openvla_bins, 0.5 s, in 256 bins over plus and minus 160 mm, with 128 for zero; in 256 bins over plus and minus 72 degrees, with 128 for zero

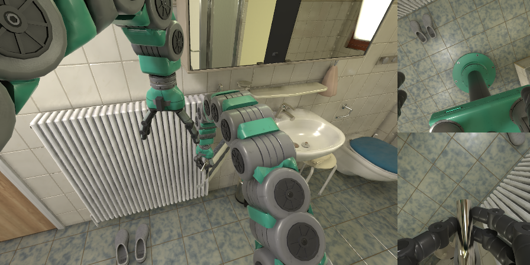R 29 183 955, 0 80 60, -85 -32 42, 8, tips 0 -13 144, 12 15 146, -12 9 146. L -80 9 497, 0 80 60, 98 11 -16, 126, tips 0 75 145, 12 -74 147, -12 -74 147. Camera 1506, 0 -80 -60

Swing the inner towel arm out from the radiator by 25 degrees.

199 148 101 128 111 115 0 128 124 130 128 133 130 128 132 129 128 128 128 128 128 128 255 128 128 128 128 128 128 128 128 128
